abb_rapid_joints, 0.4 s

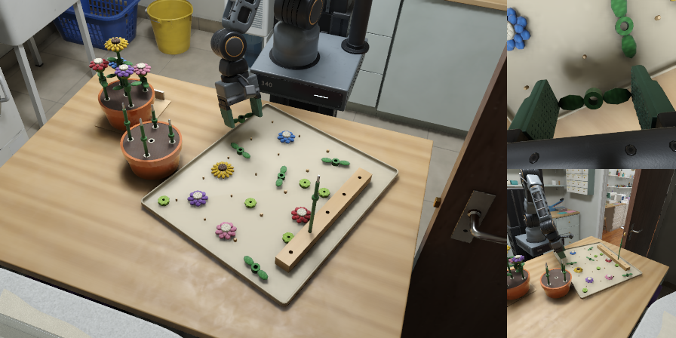R joints 13 15 127 36 34 84, 442 -26 68, 22 29 -93, 80 -60 0, 73. Torso joints 509. Base. Camera 1383 331 898, -66 -23 -71, -34 94 2
MoveAbsJ [13.2,14.8,127.3,35.8,34.2,84.3], vmax, fine, tool0;
g_MoveTo 73.3;
Set_torso [509.3];
Set_base [0.0,0.0,0.0];

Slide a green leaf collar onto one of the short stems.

MoveAbsJ [19.5,15.2,114.1,26.5,41.9,105.1], vmax, fine, tool0;
g_MoveTo 69.4;
